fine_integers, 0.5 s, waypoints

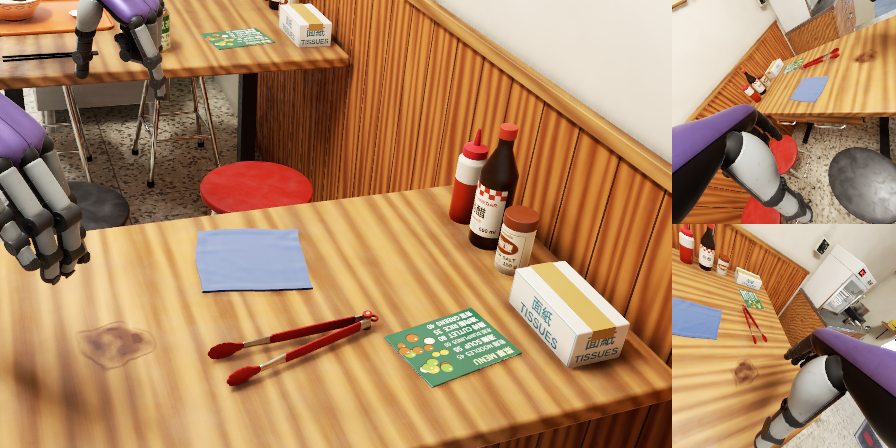R 758 -86 218, 0 0 -100, 100 0 0, 168, tips 26 -18 216, 37 182 218, 7 183 219, -22 184 213, -49 181 180. L 508 500 176, -1 1 -100, -100 -2 1, 110, tips 26 13 217, 26 -171 219, 11 -77 130, -17 -70 116, -37 -68 105. Camera 1494 -810 856, -30 80 -53, 91 40 8
75840,-8601,21772,22228,22195,39,16800,2615,-1850,21619,3688,18233,21832,693,18309,21930,-2194,18379,21282,-4908,18072,18004,50825,49962,17563,22433,-21911,-204,11040,2650,1300,21733,2612,-17068,21925,1069,-7653,13034,-1747,-6999,11602,-3730,-6826,10498

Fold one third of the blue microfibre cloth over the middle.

75882,-8617,21658,22228,22213,1,16800,2613,-1849,21619,3689,18233,21832,691,18310,21930,-2195,18379,21282,-4909,18071,18004,60144,47075,16549,23677,-20784,104,7458,2661,-1272,21748,2624,-14452,21921,1094,-7587,13065,-1756,-7008,11616,-3732,-6841,10549
